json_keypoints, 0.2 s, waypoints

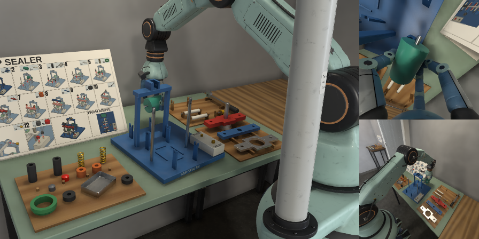R 600 38 110, -6 4 -100, 100 1 -6, 30, tips 0 -55 146, 5 4 145, -6 4 146. Base. Camera -325 650 571, 71 -56 -43, -60 -80 7
{"arm": {"points": [607.1, 32.5, 229.3, 575.5, 37.5, 111.0, 625.1, 38.0, 108.2], "thumb": [0.0, -55.1, 146.0], "index": [5.2, 3.8, 145.0], "middle": [-5.5, 4.2, 145.8]}, "base": [0.0, 0.0, 0.000]}

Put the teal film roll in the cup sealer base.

{"arm": {"points": [602.4, 54.9, 228.7, 571.8, 60.2, 110.4, 619.0, 60.7, 107.6], "thumb": [0.0, -22.2, 139.4], "index": [-12.8, -15.1, 128.0], "middle": [15.0, -17.7, 125.3]}, "base": [-0.2, 0.0, 0.000]}
